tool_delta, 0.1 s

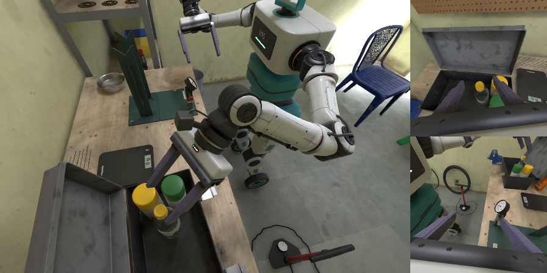R -4 435 773, 28 67 -69, -95 7 -31, 128. L -91 402 130, -59 70 -41, -57 0 82, 82. Camera 673, 1 80 60, 100 -1 0

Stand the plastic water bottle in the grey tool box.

R500500500 L520500456500500500508
